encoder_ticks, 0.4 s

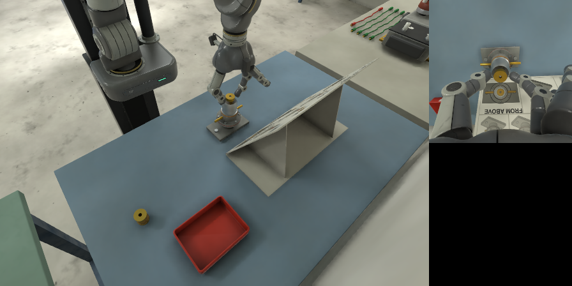R joints -7 7 21 115 -22 69 -78, 454 197 148, 0 0 -100, 3 100 0, 38, tips 0 -32 176, 30 125 157, 0 29 178, -30 122 159. Torso joints 668. Camera 878 -164 631, -49 35 -80, 57 82 1
1974,2126,2292,3353,1797,2833,1159,38,0,-32,176,30,125,157,0,29,178,-30,122,159,668

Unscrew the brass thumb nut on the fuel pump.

1937,2127,2253,3349,1798,2839,1672,38,0,-32,176,30,125,157,0,29,178,-30,125,156,668
